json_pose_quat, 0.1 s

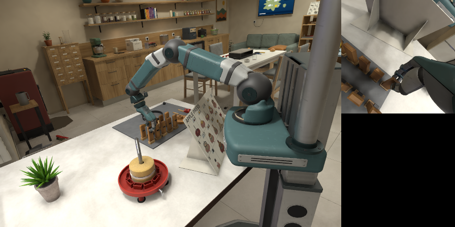R 564 -216 113, 18 -17 -97, -85 46 -24, 9, tips 15 34 124, 24 58 126, 7 57 126. Base. Camera 153 719 656, 26 -87 -42, -96 -25 -9
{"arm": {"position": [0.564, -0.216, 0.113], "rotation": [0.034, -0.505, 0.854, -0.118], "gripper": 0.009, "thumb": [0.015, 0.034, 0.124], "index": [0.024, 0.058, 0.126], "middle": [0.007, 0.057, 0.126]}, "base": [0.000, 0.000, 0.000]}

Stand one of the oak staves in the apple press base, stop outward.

{"arm": {"position": [0.563, -0.215, 0.133], "rotation": [0.035, -0.505, 0.855, -0.117], "gripper": 0.000, "thumb": [0.016, 0.043, 0.122], "index": [0.023, 0.054, 0.124], "middle": [0.006, 0.051, 0.123]}}
